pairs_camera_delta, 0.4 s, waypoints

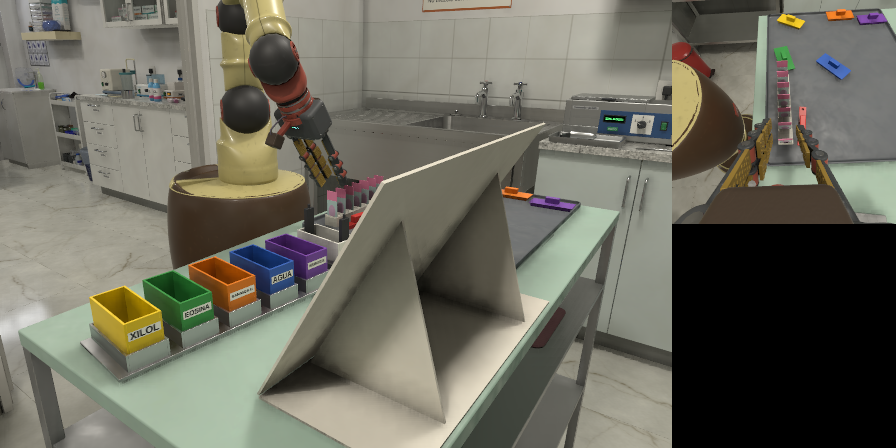R -10 -102 1036, 34 63 69, 79 20 -58, 39. Base. Camera 1226, 0 -95 -32

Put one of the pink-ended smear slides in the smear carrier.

position x=+2 y=+27 z=+8
